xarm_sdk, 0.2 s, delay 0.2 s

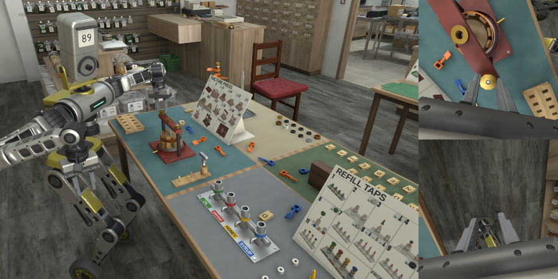R 326 -419 182, 0 0 -100, -62 -79 0, 38. L 307 245 194, 6 0 -100, -100 -5 -6, 29. Base. Camera 960 -1083 817, -25 84 -48, 96 29 0
right.set_servo_cartesian([325.7, -419.0, 182.4, 179.9, -0.2, -38.2])
right.set_gripper_position(297)
left.set_servo_cartesian([306.5, 244.7, 193.9, -176.8, -0.2, -87.1])
left.set_gripper_position(225)
base.move(0.0, 0.0, 0.0)

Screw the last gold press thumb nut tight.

right.set_servo_cartesian([326.1, -418.8, 182.3, 179.9, -0.2, -38.2])
left.set_servo_cartesian([307.4, 244.9, 193.9, -176.5, -0.1, -87.1])
left.set_gripper_position(318)
base.move(0.1, 0.0, 0.0)
